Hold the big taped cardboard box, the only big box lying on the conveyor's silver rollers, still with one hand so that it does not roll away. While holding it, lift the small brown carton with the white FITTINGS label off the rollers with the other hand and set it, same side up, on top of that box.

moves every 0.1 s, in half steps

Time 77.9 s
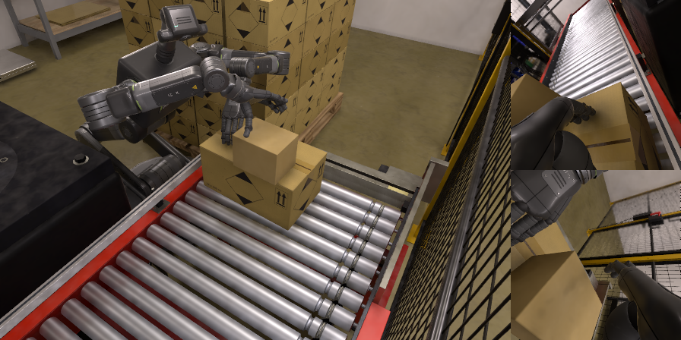C541 R509648467544583465557504582096t515463607i521630607m504630608r488631605l469624584e402624449 L480683507500600498525502597096t515509622i521394624m504394625r487393622l472396602e524659596

hold
hold
R500500500
R499500499
Lm499499501
hold
Lm500498501
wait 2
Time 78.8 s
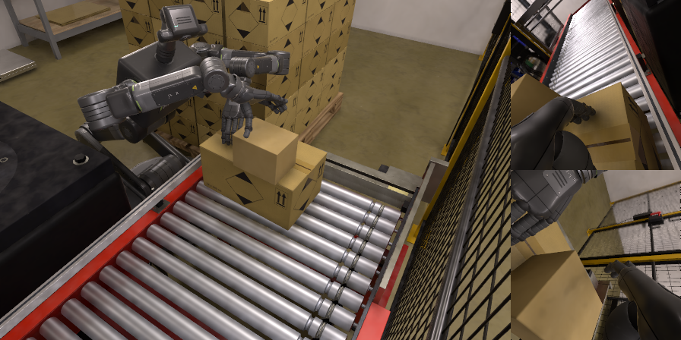C541 R509648466544583465557504582096t515463607i521630607m504630608r488631605l469624584e402624449 L480683507500600498525502597096t516508622i521394624m504394625r487393622l472396602e524659596

hold
hold
hold
hold
hold
Lm499497500
hold
hold
hold
hold
hold
Lt501500500
hold
Lm499497500
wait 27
Lm500498500
hold
hold
hold
R499516501
R499532501 Lm499498501
R499544501e496514493
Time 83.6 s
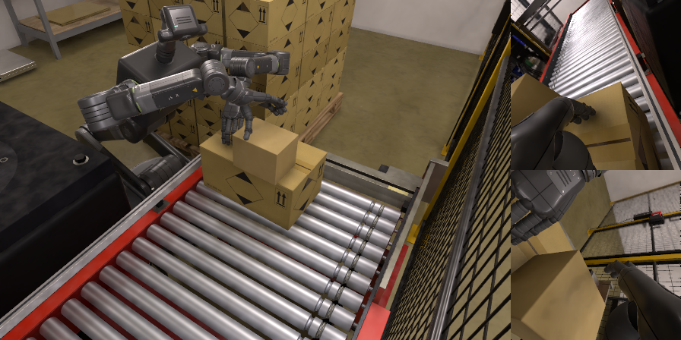C541 R509651466544583465557504582096t515463607i521630607m504630608r488631605l469624584e402625448 L481683507500600498525502597096t516508622i521394624m504393625r487393622l472396602e524659596

R500542500 Le499498499
R501534501
R500526500
R499516501
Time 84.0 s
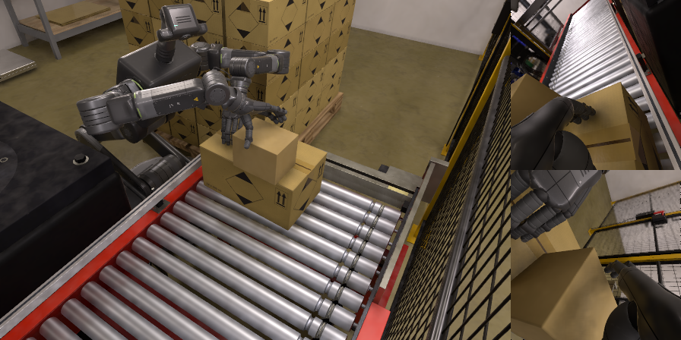C541 R509658466544583465557504582096t515463607i521630607m504630608r488631605l469624584e401627447 L480683507500600498525502597096t516508622i521394624m504393625r487393622l472396602e524658597

R499508501
Lm500499500
Rt500503502i500496503m500497503r500496503l502497503 Lt500499500
Rt500505505i500494505m500495505r500494505l502495505 Lm500500501
